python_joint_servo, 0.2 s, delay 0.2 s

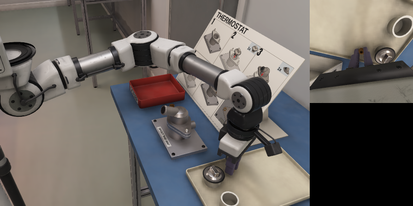R joints -1 97 87 88 83 93 -15, 650 -383 23, 0 0 -100, -95 -31 0, 14. Torso joints 558. Camera 231 -688 568, 42 69 -58, 86 -52 0
arm.servo_j([-0.024, 1.690, 1.522, 1.543, 1.454, 1.625, -0.268])
arm.gripper.move(0.014)
torso.move(0.558)

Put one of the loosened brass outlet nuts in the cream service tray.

arm.servo_j([-0.024, 1.684, 1.528, 1.544, 1.459, 1.619, -0.268])
arm.gripper.move(0.004)
